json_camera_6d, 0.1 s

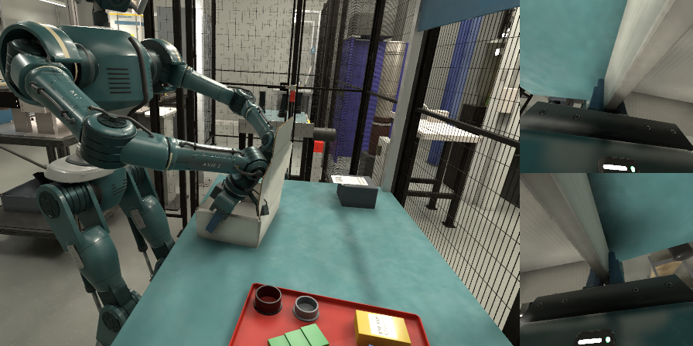R -122 136 801, -51 76 41, -27 32 -91, 10. L -59 69 1028, -49 77 41, -28 31 -91, 10. Base. Camera 442, 5 -94 -34
{"right": {"position": [-0.122, 0.136, 0.801], "rotation": [0.820, 0.571, -0.040, -0.265, 0.317, -0.911], "gripper": 0.010}, "left": {"position": [-0.059, 0.069, 1.028], "rotation": [0.825, 0.561, -0.069, -0.284, 0.307, -0.908], "gripper": 0.010}, "base": [0.000, 0.000, 0.000]}

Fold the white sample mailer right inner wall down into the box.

{"right": {"position": [-0.128, 0.152, 0.807], "rotation": [0.816, 0.577, -0.041, -0.265, 0.310, -0.913], "gripper": 0.008}, "left": {"position": [-0.060, 0.072, 1.031], "rotation": [0.813, 0.580, -0.057, -0.284, 0.309, -0.908], "gripper": 0.009}, "base": [0.000, 0.000, -0.001]}
